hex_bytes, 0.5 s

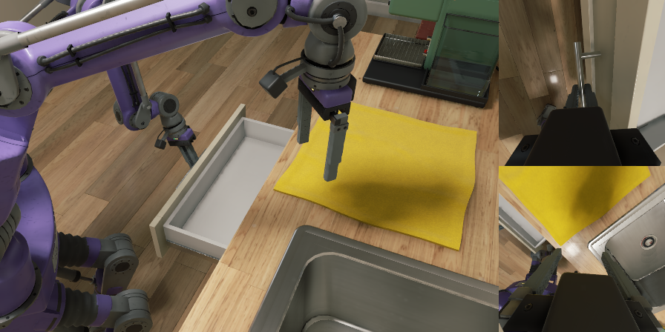R 97 482 529, 0 100 0, 36 0 -93, 80. L -183 1029 1070, 32 94 -14, 86 -35 -38, 12. Camera 1532, -1 69 72, 100 1 0

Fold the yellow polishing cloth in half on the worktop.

8008018008008008000008017FE8058017FF8038DB
